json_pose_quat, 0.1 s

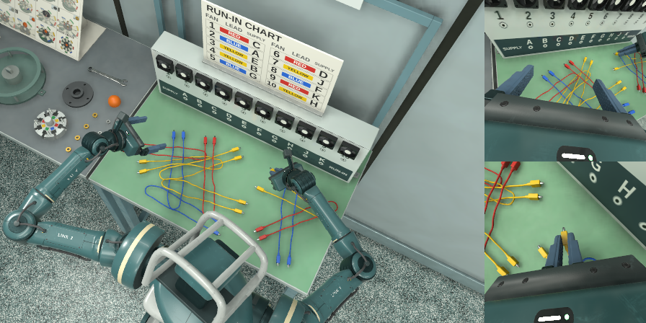R 549 16 62, 30 52 -80, 87 -49 1, 11. L 415 413 211, 75 -39 -53, -46 -89 0, 110. Base. Camera -140 -139 1593, 40 16 -90, 46 -88 4
{"right": {"position": [0.549, 0.016, 0.062], "rotation": [0.157, -0.819, -0.479, -0.274], "gripper": 0.011}, "left": {"position": [0.415, 0.413, 0.211], "rotation": [0.115, 0.851, -0.205, 0.470], "gripper": 0.110}, "base": [0.000, 0.000, 0.000]}

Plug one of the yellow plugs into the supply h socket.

{"right": {"position": [0.551, 0.016, 0.064], "rotation": [0.148, -0.832, -0.458, -0.276], "gripper": 0.000}, "left": {"position": [0.416, 0.413, 0.210]}}
